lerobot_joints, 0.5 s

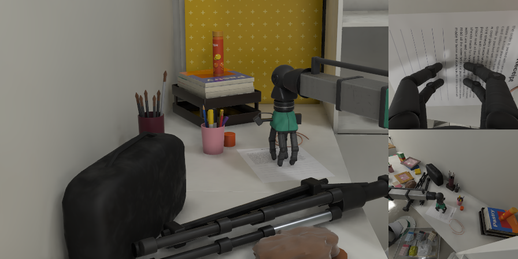R joints 53 128 131 0 -90 20, 499 -586 15, 0 -1 -100, 30 -95 1, 40, tips 19 -28 146, 18 28 146, -18 28 146, -18 -28 146. Torso joints 679. Camera 540 1089 592, 13 -95 -28, -99 -12 -3
{"j1.pos": 52.5, "j2.pos": 128.5, "j3.pos": 130.7, "j4.pos": -0.1, "j5.pos": -89.8, "j6.pos": 20.1, "grip.pos": 32, "thumb_x.pos": 18.6, "thumb_y.pos": -27.9, "thumb_z.pos": 146.3, "index_x.pos": 18.4, "index_y.pos": 27.9, "index_z.pos": 146.4, "middle_x.pos": -18.4, "middle_y.pos": 27.9, "middle_z.pos": 146.4, "ring_x.pos": -18.4, "ring_y.pos": -27.9, "ring_z.pos": 146.2, "t1.pos": 678.9}

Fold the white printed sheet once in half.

{"j1.pos": 52.6, "j2.pos": 129.4, "j3.pos": 131.6, "j4.pos": 0.1, "j5.pos": -90.1, "j6.pos": 20.0, "grip.pos": 26, "thumb_x.pos": 18.7, "thumb_y.pos": -27.1, "thumb_z.pos": 146.4, "index_x.pos": 18.4, "index_y.pos": 21.7, "index_z.pos": 146.3, "middle_x.pos": -18.4, "middle_y.pos": 22.9, "middle_z.pos": 146.4, "ring_x.pos": -18.4, "ring_y.pos": -23.9, "ring_z.pos": 146.2, "t1.pos": 677.7}
